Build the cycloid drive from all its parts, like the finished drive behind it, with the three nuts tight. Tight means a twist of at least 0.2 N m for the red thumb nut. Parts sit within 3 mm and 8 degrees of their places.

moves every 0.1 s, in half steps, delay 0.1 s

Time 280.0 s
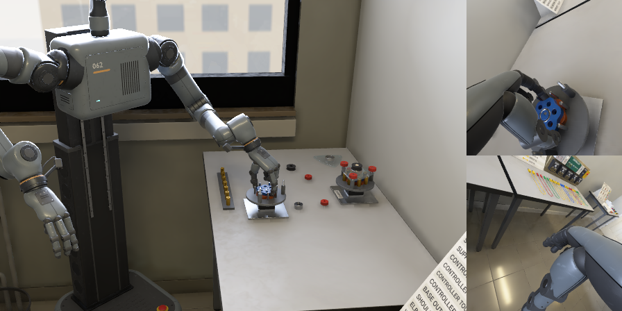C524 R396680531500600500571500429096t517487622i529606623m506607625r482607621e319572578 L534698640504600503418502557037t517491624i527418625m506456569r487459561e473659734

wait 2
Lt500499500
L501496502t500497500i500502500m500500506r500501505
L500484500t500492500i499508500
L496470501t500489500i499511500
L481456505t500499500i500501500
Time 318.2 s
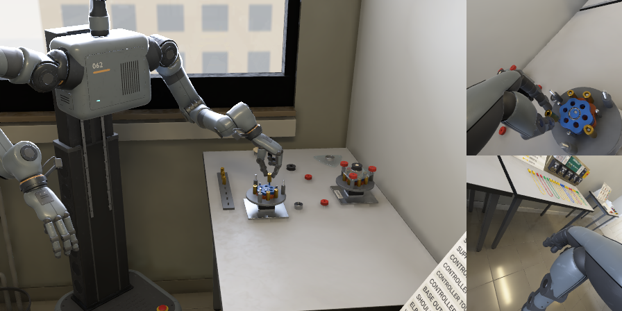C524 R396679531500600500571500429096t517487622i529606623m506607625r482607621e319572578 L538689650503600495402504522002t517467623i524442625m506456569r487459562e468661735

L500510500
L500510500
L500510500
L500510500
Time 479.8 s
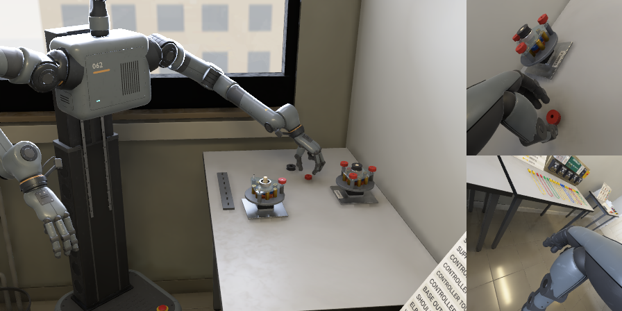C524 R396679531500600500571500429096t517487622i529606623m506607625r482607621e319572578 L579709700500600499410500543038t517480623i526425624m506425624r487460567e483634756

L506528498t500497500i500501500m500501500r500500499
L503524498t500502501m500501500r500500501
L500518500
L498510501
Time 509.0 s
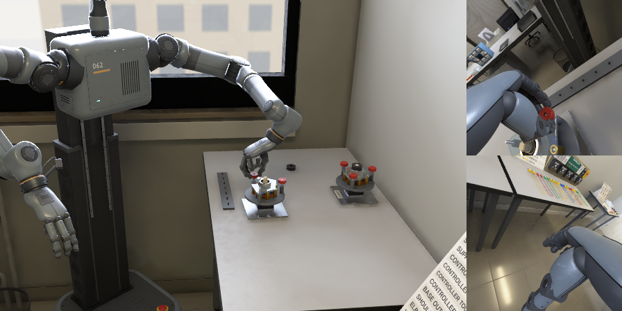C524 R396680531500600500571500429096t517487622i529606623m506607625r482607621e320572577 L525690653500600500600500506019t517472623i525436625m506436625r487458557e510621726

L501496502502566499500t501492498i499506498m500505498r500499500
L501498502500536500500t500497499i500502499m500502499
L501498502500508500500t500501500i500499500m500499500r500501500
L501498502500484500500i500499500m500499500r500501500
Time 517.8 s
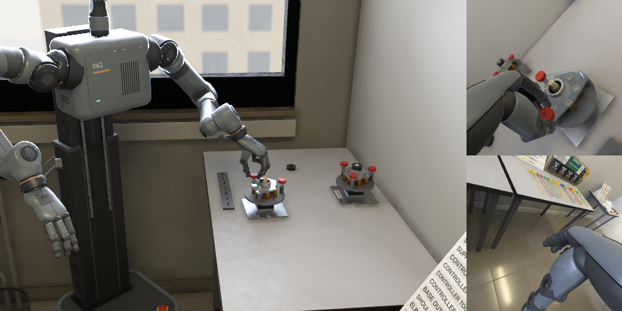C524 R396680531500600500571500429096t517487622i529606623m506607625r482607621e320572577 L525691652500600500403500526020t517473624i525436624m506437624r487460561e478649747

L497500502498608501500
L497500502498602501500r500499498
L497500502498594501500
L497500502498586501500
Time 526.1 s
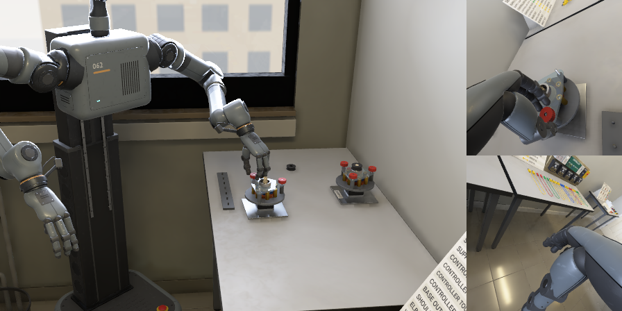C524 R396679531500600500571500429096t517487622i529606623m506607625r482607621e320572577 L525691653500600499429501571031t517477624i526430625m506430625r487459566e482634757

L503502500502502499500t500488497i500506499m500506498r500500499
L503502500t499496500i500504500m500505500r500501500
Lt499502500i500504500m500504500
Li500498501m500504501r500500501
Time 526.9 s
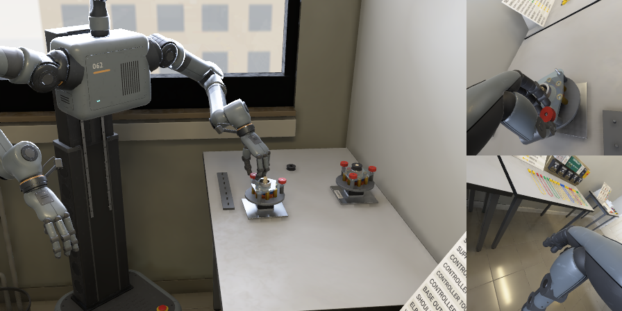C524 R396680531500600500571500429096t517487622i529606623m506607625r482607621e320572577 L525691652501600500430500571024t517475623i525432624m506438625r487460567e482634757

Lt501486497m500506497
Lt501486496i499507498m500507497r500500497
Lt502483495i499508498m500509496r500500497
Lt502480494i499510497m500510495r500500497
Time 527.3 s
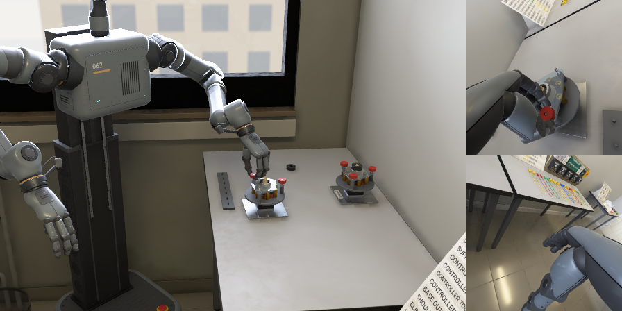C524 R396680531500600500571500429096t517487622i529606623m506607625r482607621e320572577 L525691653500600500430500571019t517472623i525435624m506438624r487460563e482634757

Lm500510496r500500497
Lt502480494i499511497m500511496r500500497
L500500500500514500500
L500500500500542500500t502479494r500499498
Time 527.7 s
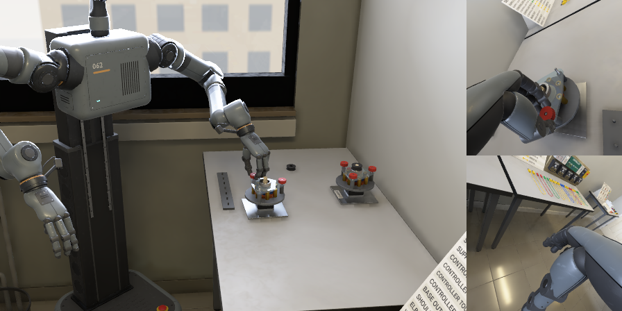C524 R396680531500600500571500429096t517487622i529606623m506607625r482607621e320572577 L525691653500600500430500572018t517472623i525436624m506439624r487460560e482634757

L498500501500562500500
L498500501501568502500
L498500501501570502500t502477492i499512496m500512495r500499498
L500502503501570502500t502474491i499514496m500513494
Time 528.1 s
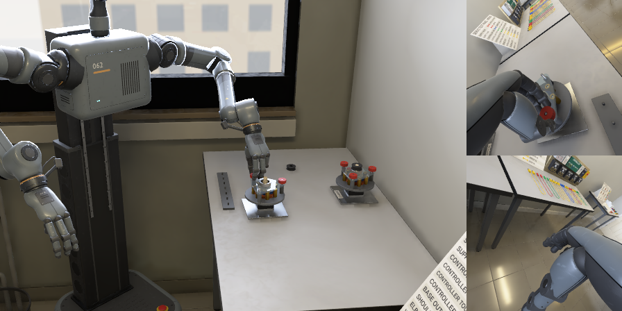C524 R396679531500600500571500429096t517487622i529606623m506607625r482607621e320572577 L525691653500600500468500595018t518472623i525436624m506439624r487459558e490619758

L500500503500568500500t502471489i499516495m500514493r500499499
L500500503500568500500
L498500501500560503500i499517494m500513494r500499500
L496500501500546503500t500472489
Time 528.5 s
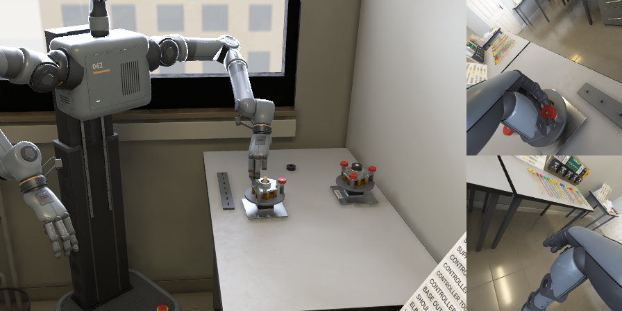C524 R396680531500600500571500429096t517487622i529606623m506607625r482607621e320572577 L525691652501600500518500598017t519471623i525434625m506441624r486458556e499607752

L494500502500530500500
L494500502500520500500
L498498501500496500500
hold
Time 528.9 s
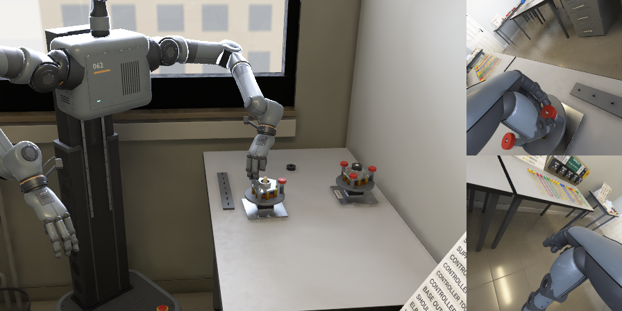C524 R396680531500600500571500429096t517487622i529606623m506607625r482607621e320572577 L526691652500600499535501593016t518471623i525434625m506441624r486457556e501610749

hold
hold
hold
L495498504500494500500t500481494i499512496m500507497
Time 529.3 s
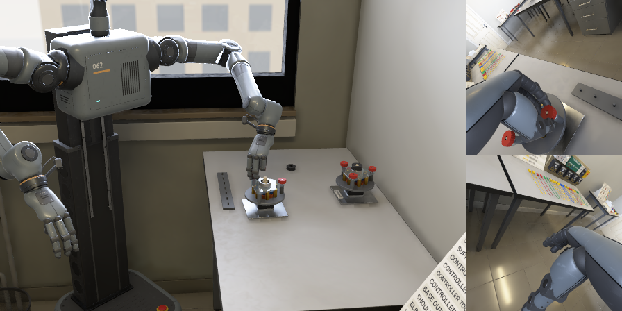C524 R396680531500600500571500429096t517487622i529606623m506607625r482607621e320572577 L525691652500600499531501595016t518471623i525434625m506441624r486457556e500610749

L492498503503488500500t500496499i500503499m500502499
L492498503503484500500t500501500i500499500m500499500
L492498503500484500500t501501500i500499500
L494498502500484500500t501501500i500498500m500499499
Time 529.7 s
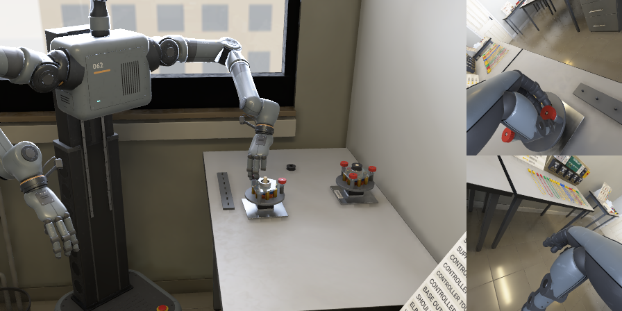C524 R396680531500600500571500429096t517487622i529606623m506607625r482607621e320572577 L525691652500600500522500597020t517473623i525433625m506439625r486457556e500608750

L494498502500488500500t501502500i500498500m500499499
L494500502500490500500t500506500i501495500m500492499r500501502
Li500497500m500491499r500501505
L498500501500494500500t499502500i500499500m500491500r500501505
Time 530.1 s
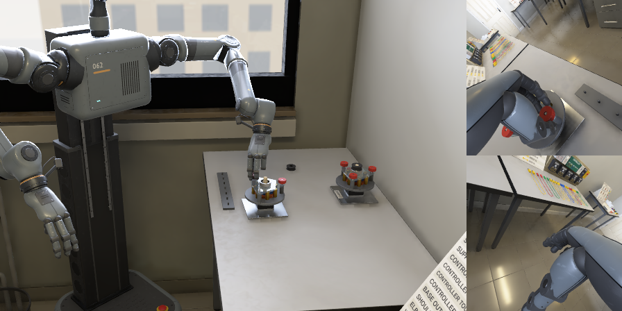C524 R396680531500600500571500429096t517487622i529606623m506607625r482607621e320572577 L524691653500600500514500599029t517477623i526429625m506432624r487458558e499606752

L502498499500490500500m500497501r500501505
L502500499500468500500m500501501r500501505e490500513
L500502500500444500500m500502500r500501504e474524528
L496500498500430500500r500501503e455566537
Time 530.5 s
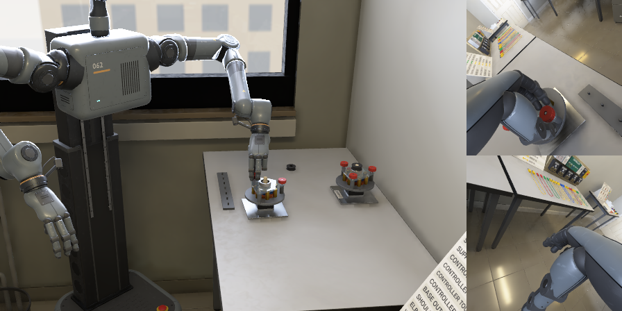C524 R396680531500600500571500429096t517487622i529606623m506607625r482607621e320572577 L525691653500600501497499600033t517477623i526429625m506428625r487459565e498606753

L496500498499418498500
L501500502499408498500
L504498499498424497500e436614502
L504498499500452497500
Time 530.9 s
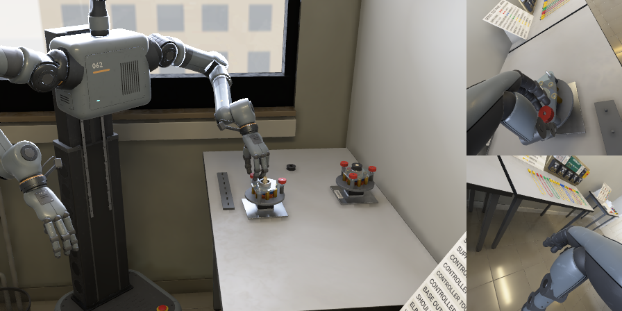C524 R396679531500600500571500429096t517487622i529606623m506607625r482607621e320572577 L524691653499600500441500581032t517477623i526429625m506429624r487460567e487624758

L502500499502476499500
L500500500
hold
hold
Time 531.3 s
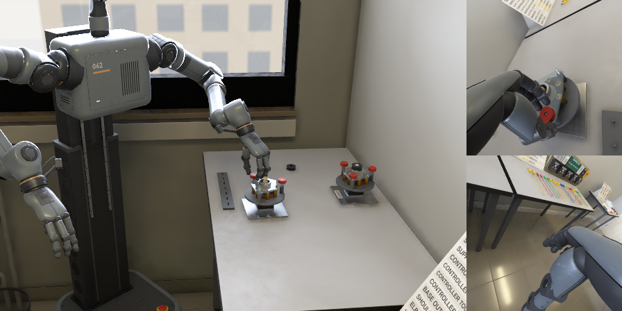C524 R396680531500600500571500429096t517487622i529606623m506607625r482607621e320572577 L525691653500600500429500571032t517477623i526429625m506429624r487460567e482634757

Li500502500m500501500
L499500498499500498500t500498500
Lt501488498i499507499m500506499r500500498
Lt500496500i500505500m500504500r500499500
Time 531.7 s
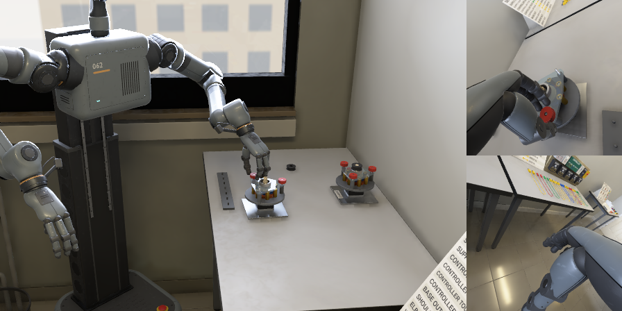C524 R396680531500600500571500429096t517487622i529606623m506607625r482607621e320572577 L525691653501600500429501571029t517476623i526431625m506430624r487460567e482635757

Lt500503501i500505500m500504501r500500501
Li500499500m500504501r500500501
Lm500505500
Lt500498500i500502500m500501500
Lt501485496i499509498m500506497r500500498
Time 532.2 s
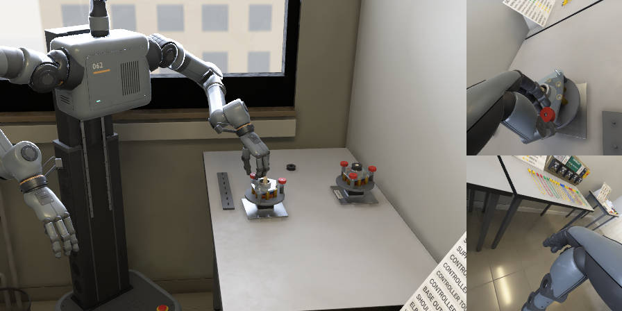C524 R396680531500600500571500429096t517487622i529606623m506607625r482607621e320572577 L525691652501600499429501571025t517476624i525433625m506436625r487460567e482635757

Lt502474492i499514496m500511495r500500497
Lt503473491i499515495m500513494r500500497
Lt503480494i499512497m500510496r500500497
Lr500500497
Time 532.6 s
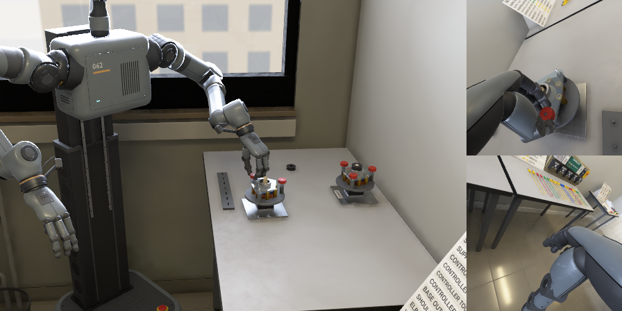C524 R396680531500600500571500429096t517487622i529606623m506607625r482607621e320572577 L525691652501600499429501571019t516472623i525436624m506437624r487460564e482635757

Lr500500497
Lr500500497
hold
L500498500500504500500i499512496r500499497
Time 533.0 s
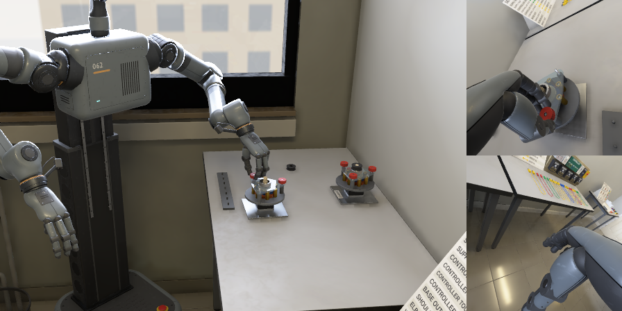C524 R396680531500600500571500429096t517487622i529606623m506607625r482607621e320572577 L525691652501600499429501571019t516472623i525436625m506437624r487460560e482635757

L498498501500524500500
L500498503500542500500
L501498502500532500500t502478493m500511496r500499499
L500498500t501476491i499515495m500512495
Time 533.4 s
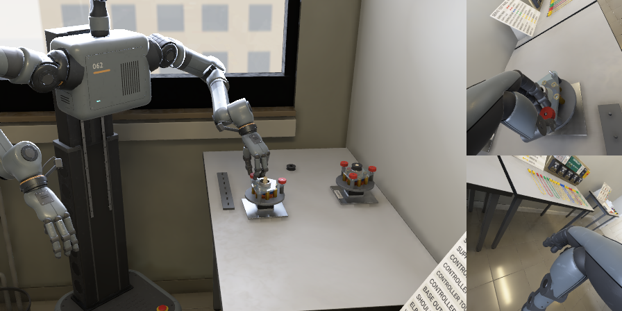C524 R396680531500600500571500429096t517487622i529606623m506607625r482607621e320572577 L525691653501600499444501583018t519471623i525435625m506438624r487459557e484629759

Lt500473489i499516494m500512494r500499499
Lt500472489i499517494m500513494
hold
hold
L497498500
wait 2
L497496500500514500500
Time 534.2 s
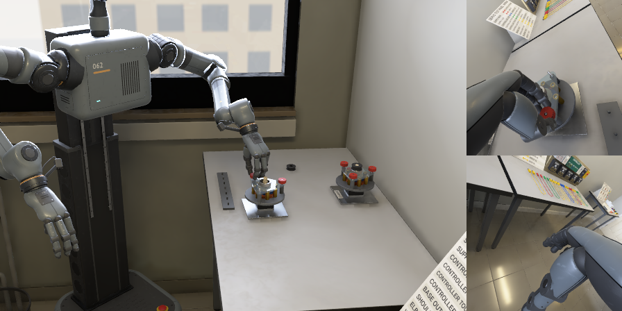C524 R396680531500600500571500429096t517487622i529606623m506607625r482607621e320572577 L525691653501600499446501584018t519471623i525436625m506438624r486457556e485627759

L497496500500524500500
L497496500500520500500t499473489
hold
L497496500
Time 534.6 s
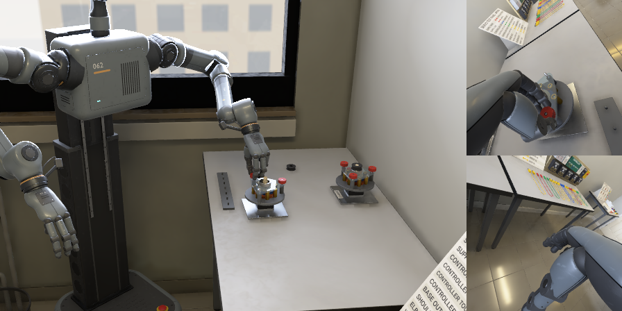C524 R397680531500600500571500429096t517487622i529606623m506607625r482607621e320572577 L525691653500600499455501589017t520471623i525436625m506438624r486457556e488623759

hold
Lt497473489m500512494
L497496500500506500500
L497496500500510500500
hold
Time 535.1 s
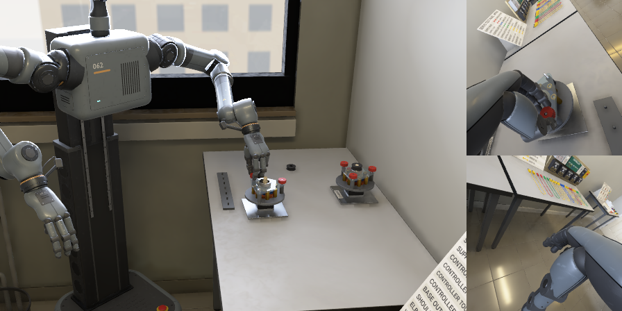C524 R396679531500600500571500429096t517487622i529606623m506607625r482607621e320572577 L525691653500600499457501590017t520471623i525436625m506438624r486457556e488622759

hold
L497498500500496500500t497479493i499513496m500509496
L497498500500488500500t498493498i500505499m500503499
L497498500500484500500t500501500i500499500m500499500
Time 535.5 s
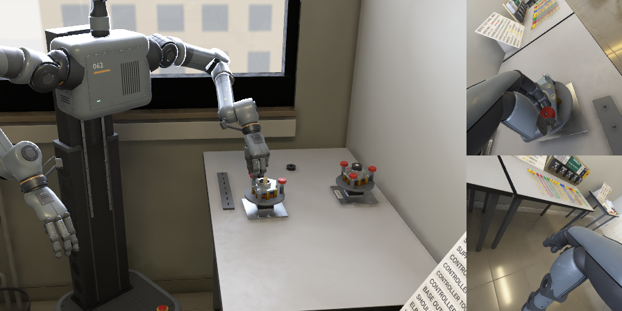C524 R396679531500600500571500429096t517487622i529606623m506607625r482607621e320572577 L525691653500600499457501591017t520471623i525436625m506438624r486457556e488622759

L497498500500484500500t500501500i500499500m500499500
L497498500500486500500t500501500i500498500m500499500
L498498501500488500500t500501500i500498500m500499500
L498498501500490500500t500505500i500495500m500494500r500501502
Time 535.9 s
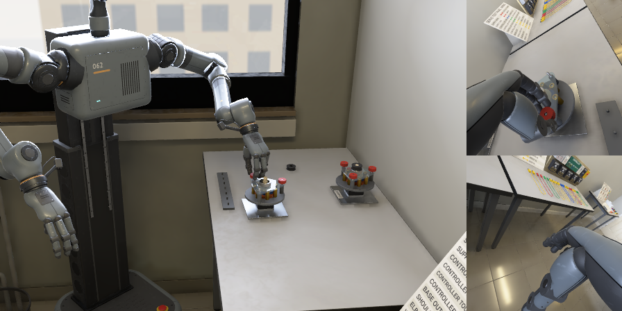C524 R396679531500600500571500429096t517487622i529606623m506607625r482607621e320572577 L525690653500600499447501585022t519473623i525433625m506435625r486457556e486626759

L500500500502494499500t499506500m500493499r500501505
L500500500502496499500t498503500m500494499r500502506
L500498500t498501500m500497500r500502506
L501482502500496500500t499503500i500496499m500496500r500501505
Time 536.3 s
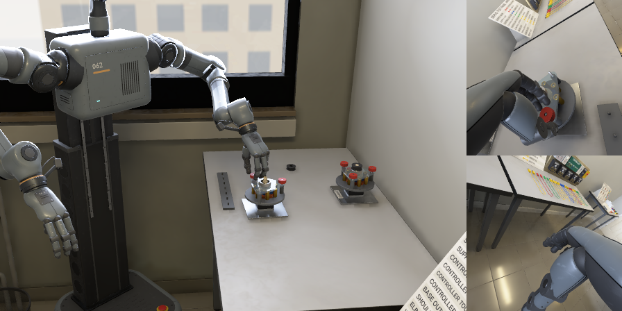C524 R396680531500600500571500429096t517487622i529606623m506607625r482607621e320572577 L524690653501600500443501582033t518478623i526429625m506428624r487459561e485628759

L508466504500492500500t499503500
L533464520500486500500i500497500m500498500r500500502
L559470538500480500500
L580484552500476500500
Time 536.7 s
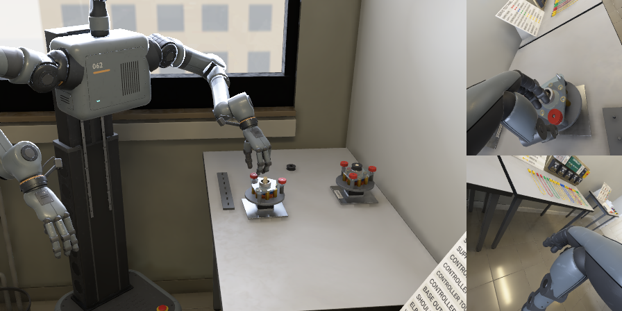C524 R396680531500600500571500429096t517487622i529606623m506607625r482607621e320572577 L527685654501600499438501578039t517481623i526425624m506425624r487460566e485626760

L588494556500472500500
L592502558500470500500
L592502558500468500500
L592502558500464500500
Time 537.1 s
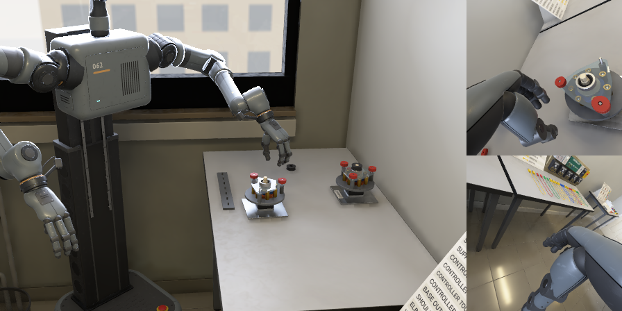C524 R396679531500600500571500429096t517487622i529606623m506607625r482607621e320572577 L545683666500600499424501565040t517481623i526425625m506425624r487460566e484623762

L591502556502462499500
L591502556502464499500
L591502556502464499500
L591502556500462500500
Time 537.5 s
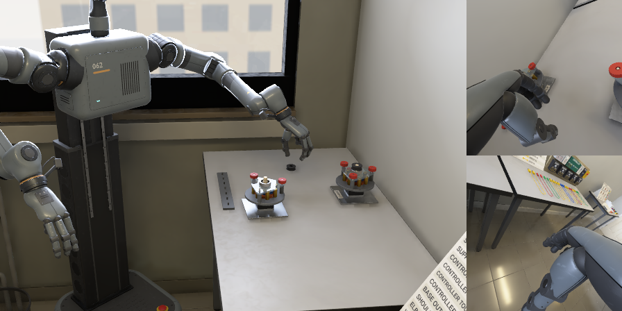C524 R396680531500600500571500429096t517487622i529606623m506607625r482607621e320572577 L565683679500600499409500542040t517481623i526425625m506425624r487460566e485625760

L591502556499462498500
L591502556500464497500e527506469
L591504556502464499500
L592502558502466499500
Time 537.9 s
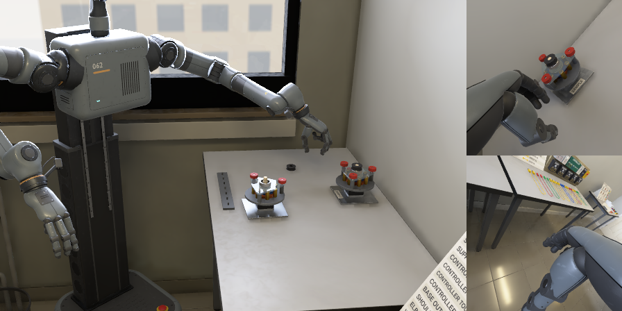C524 R396679531500600500571500429096t517487622i529606623m506607625r482607621e320572577 L584684691500600499401500516040t517481623i526425625m506425624r487460566e490628754

L591504556502466499500
L591502556502468499500
L591502556502472499500
L586502552500476497500
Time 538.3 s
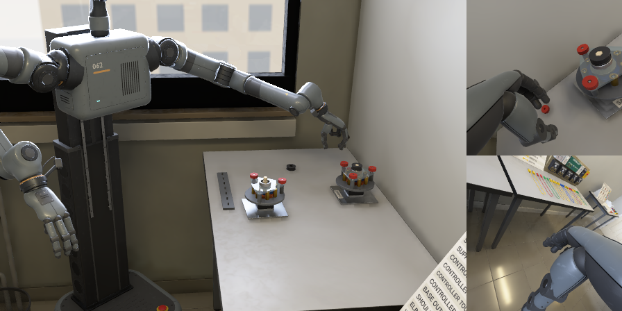C524 R396679531500600500571500429096t517487622i529606623m506607625r482607621e320572577 L604685704499600499400499491040t517481623i526425625m506425624r487460566e498629743

L579502547500480497500
L561500536502488499500
L540498522503494498500
L519498511
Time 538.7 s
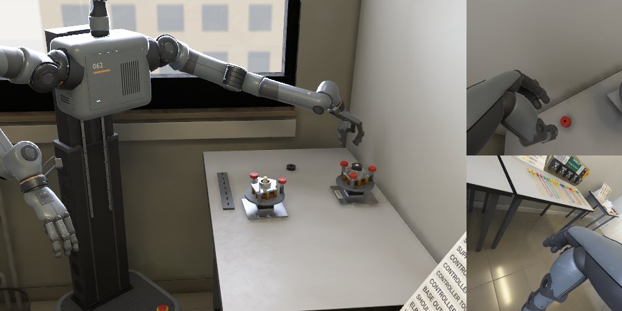C524 R396679531500600500571500429096t517487622i529606623m506607625r482607621e320572577 L620685715499600498403499476040t517481623i526425625m506425624r487460566e507627726

hold
L500500500
hold
L502502499
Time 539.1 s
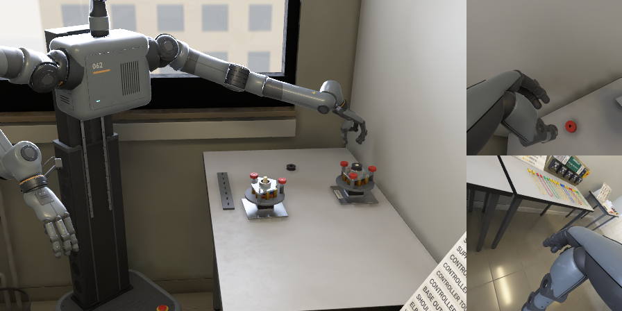C524 R396679531500600500571500429096t517487622i529606623m506607625r482607621e320572577 L622685716500600499403500475040t517481623i526425625m506425624r487460566e509626722

R500510500e500510500 L502508499e501506502
R500524500e500524500 L500522500e500522503
R500538500e500540500 L500538500e500538500
R500550500e496552498 L500550500e499546496
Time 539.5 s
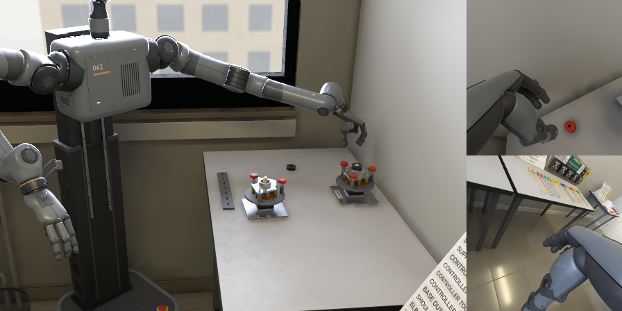C524 R396682531500600500571500429096t517487622i529606623m506607625r482607621e320574577 L622687716501600500403500475040t517481623i526425625m506425624r487460566e509628722

R502554499e493560498 L500556500e500546493
R500546500e496550498 L500548500e500542497
R500540500e500540500 L500540500e500540500
R500540500e502540499 L500538500e500540500
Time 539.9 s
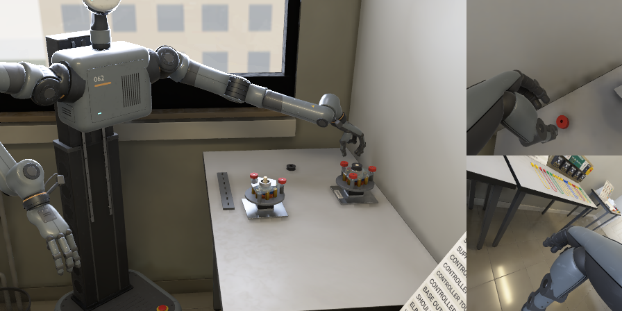C524 R396693531500600500571500429096t517487622i529606623m506607625r482607621e319586577 L622699716500600500403500475040t517481623i526425625m506425624r487460566e509638721

R500540500e500538500 L500538500e500540500
R500534500e503532500 L500534500e501538504
R500524500e508518504 L500524500e500534510
Le499518506
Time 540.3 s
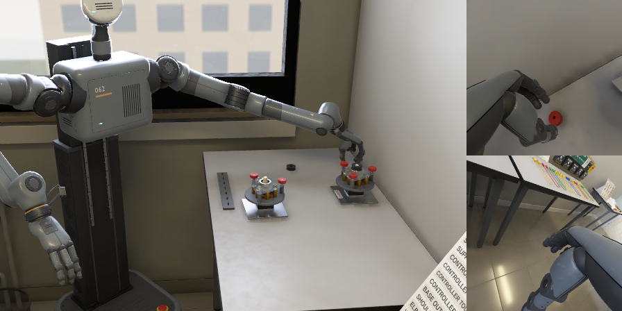C524 R396701531500600500571500429096t517487622i529606623m506607625r482607621e319594577 L622707716501600500403500475040t517481623i526425625m506425624r487460566e509646721

hold
hold
hold
hold
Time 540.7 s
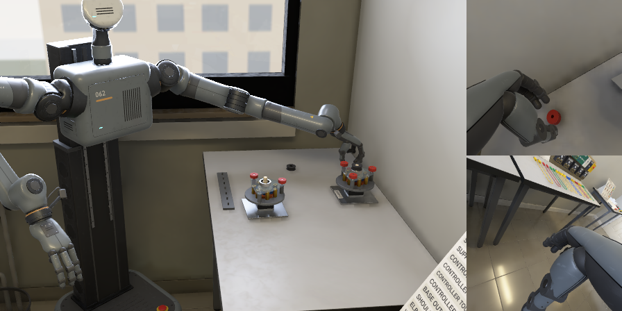C524 R396702531500600500571500429096t517487622i529606623m506607625r482607621e320594577 L622708716501600500403500475040t517481623i526425625m506425624r487460566e509648722

L503510500t500499500i500501500
L507518502t500495500i500503500m500502500r500499499
L507524502498500501500t500499500i500502500r500500501
L506526501t500497500i500502500r500499500
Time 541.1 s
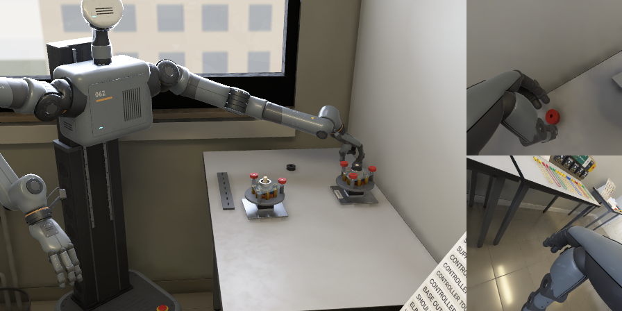C524 R396702531500600500571500429096t517487622i529606623m506607625r482607621e320594577 L623710716500600499403500475037t517479623i526426625m506425624r487460566e510648719

L502524499t500502500i500499500r500500501
L500516500i500499500
L500508503
hold
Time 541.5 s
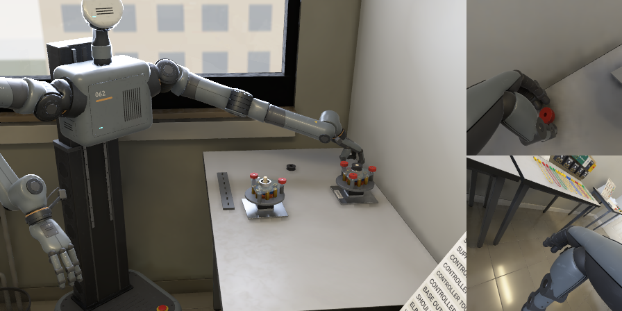C524 R396702531500600500571500429096t517487622i529606623m506607625r482607621e320594577 L623715716500600499403500475036t517479623i526426625m506427624r487460567e511647710

L500502500
Lt500498500i500503500m500502500e500504503
Lt500496500i499506500m500504500
Lt500496500m500504500
